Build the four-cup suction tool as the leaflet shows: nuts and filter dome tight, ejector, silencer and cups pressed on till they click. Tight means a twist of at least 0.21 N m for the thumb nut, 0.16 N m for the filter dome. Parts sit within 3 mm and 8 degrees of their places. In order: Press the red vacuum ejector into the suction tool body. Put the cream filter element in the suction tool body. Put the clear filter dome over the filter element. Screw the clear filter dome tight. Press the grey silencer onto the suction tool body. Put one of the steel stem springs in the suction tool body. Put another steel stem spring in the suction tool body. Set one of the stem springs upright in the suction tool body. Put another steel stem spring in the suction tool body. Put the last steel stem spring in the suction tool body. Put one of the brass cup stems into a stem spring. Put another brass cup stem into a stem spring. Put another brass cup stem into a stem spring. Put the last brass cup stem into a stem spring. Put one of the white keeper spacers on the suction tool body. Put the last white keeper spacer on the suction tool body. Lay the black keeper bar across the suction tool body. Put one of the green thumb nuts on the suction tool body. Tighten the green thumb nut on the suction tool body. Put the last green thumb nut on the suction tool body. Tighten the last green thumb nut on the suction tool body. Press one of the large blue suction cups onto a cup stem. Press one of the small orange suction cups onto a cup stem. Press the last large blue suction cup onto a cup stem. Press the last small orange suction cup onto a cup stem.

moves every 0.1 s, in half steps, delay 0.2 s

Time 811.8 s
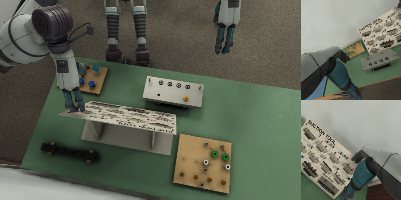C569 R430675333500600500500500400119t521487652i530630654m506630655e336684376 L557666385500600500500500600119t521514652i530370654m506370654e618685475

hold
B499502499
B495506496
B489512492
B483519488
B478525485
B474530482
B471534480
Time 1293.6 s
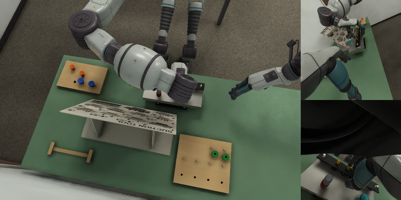C569 R519718360499600504517496598046t522525653i534591654m509591655e430668393 L596708344500600500597500525119t521514652i534370654m509370654e695660432

R498482500 L483504475500498500500t500488501i500506501m500506500
R498474500e502482500 L474506460500496500500t500489501i500509501m500510500
R500476500e502482500 L471508453500496500500t500491500i500510500m500511500
R500476500e502482500 L472508446500496500500t500492500i500510500m500511500
R500478500 L473510444500496500500t500490500i500510500m500511500
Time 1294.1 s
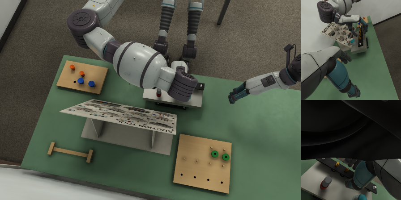C569 R519714360499600504517496598046t521525653i534591654m509591655e430665393 L591709337500600501596500527101t521501653i534380655m509379654e691656425

R500468500 L471508444498496500500t500489500i500510500m500511500
R500462500t500502500i500499500m500498500 L470510447498496500500t500489500i500511500m500511500
R492456501500504500500i499500500m500499500 L470508449498496500500t500489500i500511500m500511500
R483456505500512500500t500506499i499498500m500497499e478474514 L472510448498496500500t500490500i500511500m500511500
R473468507500522500500t500502500i500498500m500498500e460478524 L472508446498496500500t500491500i500511500m500511500e465492456
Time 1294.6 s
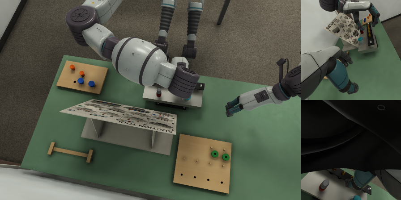C569 R518706360499600504518496598044t522526653i534591654m509590655e430661394 L584712324500600501595500530069t521486653i534396655m509396654e683652413

R467484510500530500500t500503500e449488530 L470508449498496500500t500492500i500511500m500511500
R463498511500536500500t500499500e441500533 L468508447500496500500t500493500i500505500m500505500
R463498511498538500500e438500538 L465504445498496500500t500498500i500504500m500504500
R461502511498536500500e438502540 L468508447500496498500t500497500
R461500511498536498500e437500544 L468506447498496498500t500499500i500503500m500502500
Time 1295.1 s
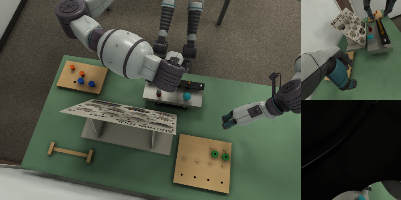C569 R511701363499600504543497590040t522528653i534589654m509588654e417658401 L576714310500600501594500533045t521475653i533409655m509409654e673649402

R461500511498536498500e439498546 L468510449498496500500i500501500
R461500511498536498500 L470512449498496500500
R461500511498536500500 L470508449498494500500
R460500514498536500500 L470510451
R459500512498536498500 L473512452498496500500
